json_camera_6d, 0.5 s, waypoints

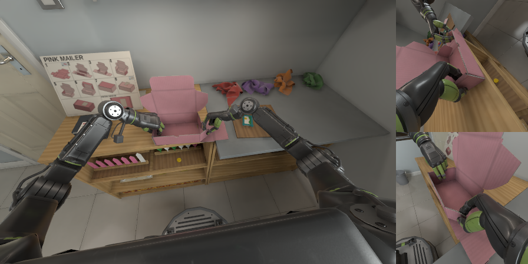R 44 1 636, -40 82 41, -73 -55 40, 0, tips 16 44 121, 21 55 124, 8 55 123, -10 42 56, -22 41 51. L -204 0 643, -4 39 92, -99 12 -9, 4, tips 15 -37 123, 23 -55 124, 6 -56 123, -10 -43 56, -22 -42 51. Base. Head -8 52. Camera 542, 0 -62 -79
{"right": {"position": [0.044, 0.001, 0.636], "rotation": [-0.555, 0.137, -0.820, -0.731, -0.550, 0.403], "gripper": 0.000, "thumb": [0.016, 0.044, 0.121], "index": [0.021, 0.055, 0.124], "middle": [0.008, 0.055, 0.123], "ring": [-0.010, 0.042, 0.056], "little": [-0.022, 0.041, 0.051]}, "left": {"position": [-0.204, 0.000, 0.643], "rotation": [0.145, 0.915, -0.377, -0.989, 0.120, -0.090], "gripper": 0.004, "thumb": [0.015, -0.037, 0.123], "index": [0.023, -0.055, 0.124], "middle": [0.006, -0.056, 0.123], "ring": [-0.010, -0.043, 0.056], "little": [-0.022, -0.042, 0.051]}, "base": [0.000, 0.000, 0.000], "head": [-0.141, 0.906]}

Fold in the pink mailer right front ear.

{"right": {"position": [0.030, -0.009, 0.642], "rotation": [-0.409, 0.229, -0.883, -0.866, -0.401, 0.297], "gripper": 0.000, "thumb": [0.015, 0.042, 0.121], "index": [0.020, 0.056, 0.123], "middle": [0.008, 0.057, 0.123], "ring": [-0.010, 0.042, 0.056], "little": [-0.021, 0.041, 0.051]}, "left": {"position": [-0.205, 0.005, 0.648], "rotation": [0.144, 0.912, -0.384, -0.989, 0.117, -0.091], "gripper": 0.000, "thumb": [0.021, -0.063, 0.112], "index": [0.021, -0.044, 0.119], "middle": [0.005, -0.046, 0.118], "ring": [-0.010, -0.043, 0.056], "little": [-0.022, -0.042, 0.051]}, "base": [0.000, 0.000, 0.000], "head": [-0.141, 0.906]}
